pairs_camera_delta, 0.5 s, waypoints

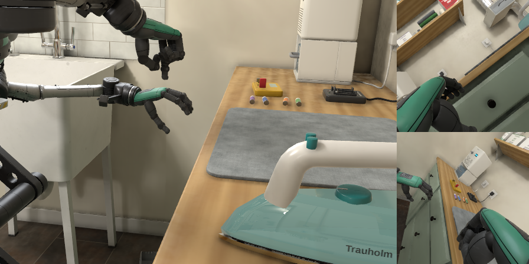R -72 -122 933, 21 88 42, 64 -45 62, 0, tips 21 44 80, 17 48 124, 6 44 74, -10 40 67, -22 39 60. L -63 -34 1241, 66 75 2, -69 59 42, 73, tips 15 -3 124, 22 -90 125, 4 -91 125, -13 -91 122, -27 -91 108. Camera 471, 3 -95 -31

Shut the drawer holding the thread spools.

R: position x=+0 y=+0 z=+0 thumb thumb_x=+0 thumb_y=+0 thumb_z=+1 index index_x=+0 index_y=+2 index_z=+1 middle middle_x=+0 middle_y=+0 middle_z=+0 ring ring_x=+0 ring_y=+0 ring_z=+1 little little_x=+0 little_y=+0 little_z=+0 | L: position x=-9 y=-6 z=+0 rotation rx=-0.2 ry=+0.3 rz=+0.1 grip=+1 thumb thumb_x=+0 thumb_y=+0 thumb_z=+0 index index_x=+0 index_y=+0 index_z=+0 middle middle_x=+0 middle_y=+0 middle_z=+0 ring ring_x=+0 ring_y=+0 ring_z=+0 little little_x=+0 little_y=-1 little_z=+0
